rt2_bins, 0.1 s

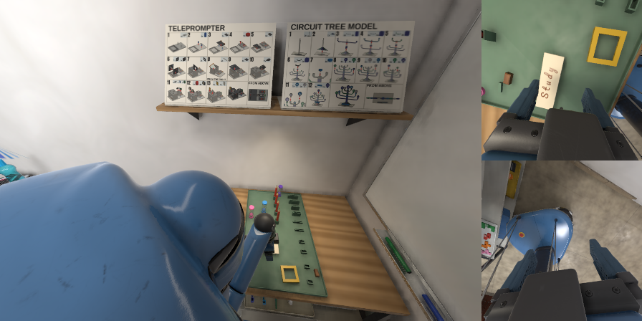R 227 -215 848, 0 0 -100, 0 -100 0, 94. L 368 332 867, 20 -1 -98, -54 -84 -10, 77. Base. Head 60 35. Camera 74 76 1610, 41 71 -57, 87 -50 0

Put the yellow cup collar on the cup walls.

0 128 128 128 128 128 128 0 134 110 124 123 131 130 47 128 128 128 128 128
